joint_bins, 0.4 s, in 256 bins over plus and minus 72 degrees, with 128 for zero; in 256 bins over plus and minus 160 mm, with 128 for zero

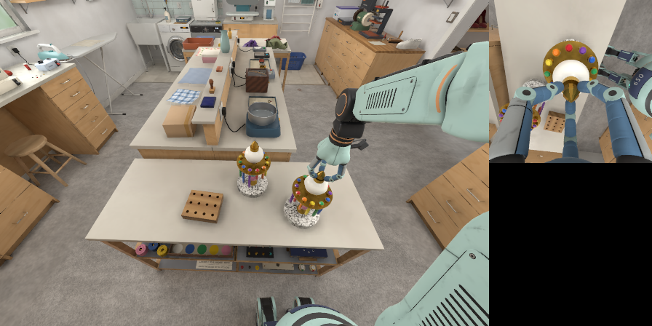R joints 7 6 110 1 57 -168, 406 -51 286, 0 -1 -100, -94 33 0, 27, tips 0 -21 146, 19 11 147, -19 11 146. Torso joints 274. Base. Camera 51 210 742, 66 0 -75, 0 -100 0

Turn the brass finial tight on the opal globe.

128 128 128 128 128 132 14 128 129 128 127 127 128 128 128 128 128 128 128 128
